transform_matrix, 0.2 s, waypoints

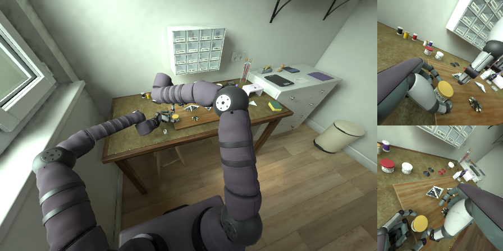R 700 -163 120, 0 0 -100, 53 -85 0, 42, tips 15 2 140, 15 82 140, 6 35 80, -9 32 70, -22 32 62. L 705 -135 42, 8 -90 -42, -100 -9 0, 36, tips 15 -4 140, 15 -74 141, 7 -36 69, -9 -35 60, -22 -34 54. Camera 51 -25 627, 67 -22 -71, -31 -95 0
right matrix: 0.847 0.532 0.000 0.700 0.532 -0.847 0.001 -0.163 0.001 -0.001 -1.000 0.120; gripper: 0.042; thumb: 0.015 0.002 0.140; index: 0.015 0.082 0.140; middle: 0.006 0.035 0.080; ring: -0.009 0.032 0.070; little: -0.022 0.032 0.062
left matrix: 0.038 -0.996 0.081 0.705 -0.420 -0.090 -0.903 -0.135 0.907 0.000 -0.421 0.042; gripper: 0.036; thumb: 0.015 -0.004 0.140; index: 0.015 -0.074 0.141; middle: 0.007 -0.036 0.069; ring: -0.009 -0.035 0.060; little: -0.022 -0.034 0.054

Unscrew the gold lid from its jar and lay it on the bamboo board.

right matrix: 0.849 0.528 0.000 0.703 0.528 -0.849 0.001 -0.147 0.001 -0.001 -1.000 0.096; index: 0.015 0.083 0.140; ring: -0.009 0.032 0.071
left matrix: 0.038 -0.996 0.083 0.706 -0.420 -0.091 -0.903 -0.134 0.907 -0.001 -0.422 0.032; gripper: 0.034; thumb: 0.015 -0.007 0.140; index: 0.015 -0.077 0.140; middle: 0.007 -0.035 0.077; ring: -0.009 -0.033 0.068; little: -0.022 -0.033 0.061
